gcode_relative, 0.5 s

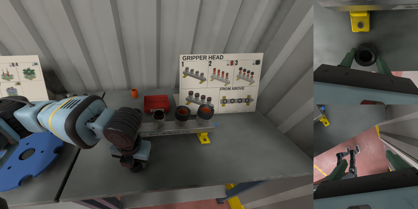R 331 -397 310, 0 0 -100, 0 -100 0, 110. L 360 106 19, 0 0 -100, -5 -100 0, 56. Base. Head 7 41. Camera 207 10 440, 74 9 -66, 12 -99 0

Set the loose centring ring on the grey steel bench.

T2 G91 G1 X0.0 Y0.0 Z0.0 A0.0 B0.0 C0.0 S70.1
